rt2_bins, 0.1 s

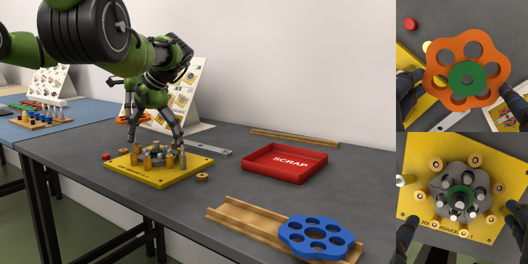R 423 14 934, 0 0 -100, 43 -91 0, 123, tips 0 -71 146, 12 69 146, -12 69 147. L 514 203 951, 0 0 -100, 77 64 0, 100, tips 0 59 146, 12 -58 147, -12 -56 147. Base. Camera -124 -647 1202, 71 65 -29, 67 -74 -4

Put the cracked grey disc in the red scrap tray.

0 128 128 121 128 128 128 7 128 128 128 128 128 128 128 128 128 128 128 128 128 128 128 83 128 128 128 128 128 128 128 128 128 128 128 128
